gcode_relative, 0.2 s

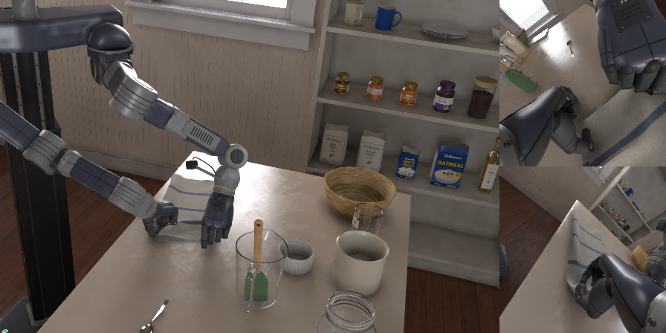R 444 221 11, -1 14 -99, -58 81 12, 0, tips 18 38 106, 20 50 107, 6 45 63, -10 43 56, -22 42 51. L 519 326 7, -13 -6 -99, -80 60 7, 28, tips 16 -17 107, 16 -77 107, 7 -44 74, -10 -40 66, -21 -39 59. Camera 1602 -218 904, -75 46 -48, 48 87 7

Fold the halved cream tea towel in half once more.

T1 G91 G1 X0.0 Y0.0 Z0.0 A0.0 B0.0 C0.0 S0.3
T2 G91 G1 X1.3 Y-0.1 Z15.3 A0.2 B-0.4 C0.0 S28.3
